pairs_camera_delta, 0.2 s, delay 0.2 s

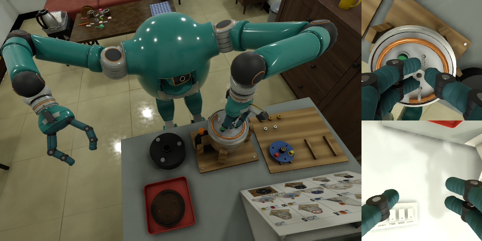R -283 91 529, 58 81 5, 78 -57 26, 50, tips 0 -34 146, 12 33 147, -12 33 147. L 173 8 607, 12 52 85, -74 61 -27, 3, tips 0 11 146, 12 -9 147, -12 -9 147. Base. Camera 784, -11 -53 -84

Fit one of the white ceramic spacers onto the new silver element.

R: position x=+0 y=+0 z=+0 grip=-1 thumb thumb_x=+0 thumb_y=+0 thumb_z=+0 index index_x=+0 index_y=+0 index_z=+0 middle middle_x=+0 middle_y=+0 middle_z=+0 | L: position x=-3 y=+5 z=+5 rotation rx=-0.2 ry=-0.2 rz=+0.3 grip=-3 thumb thumb_x=+0 thumb_y=-4 thumb_z=-2 index index_x=+0 index_y=+5 index_z=-2 middle middle_x=+0 middle_y=+3 middle_z=-2 | base forward=+0 left=+0 turn_left=+0.0
